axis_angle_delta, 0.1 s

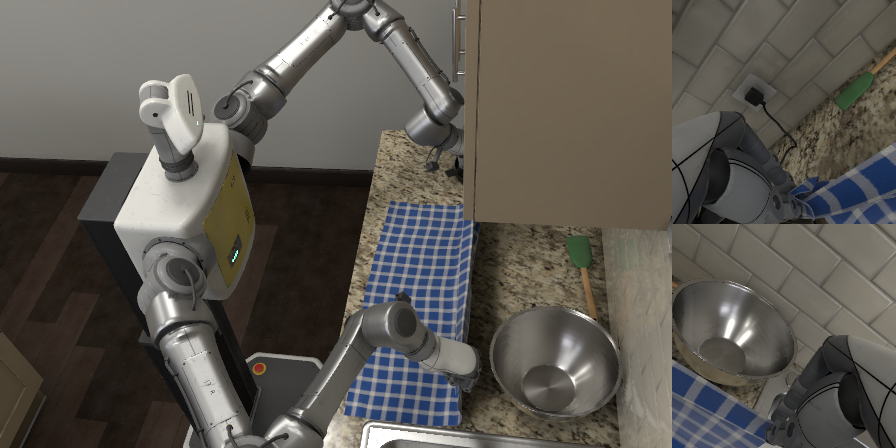R 623 -243 190, 4 0 -100, 100 -1 4, 0, tips 17 40 135, 18 55 136, 7 48 68, -11 46 60. L 627 351 177, 5 26 -97, -98 -18 -9, 0, tips 17 -41 136, 22 -54 136, 7 -48 68, -11 -47 60. Camera 660 -922 1409, -21 64 -74, 98 18 -13

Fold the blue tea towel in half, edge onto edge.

right position: 0.1 0.0 -0.1; rotation: -0.05 0.99 0.13 0.2; thumb: 0.2 1.8 -0.6; index: 0.3 -1.8 -0.7; middle: 0.0 0.0 0.0; ring: 0.0 0.0 0.0
left position: 0.1 0.0 -0.1; rotation: -0.30 0.95 0.02 0.5; gripper: 0.0; thumb: 0.3 -2.0 -0.7; index: -0.1 1.7 -0.7; middle: 0.0 0.1 0.1; ring: 0.0 0.0 0.0
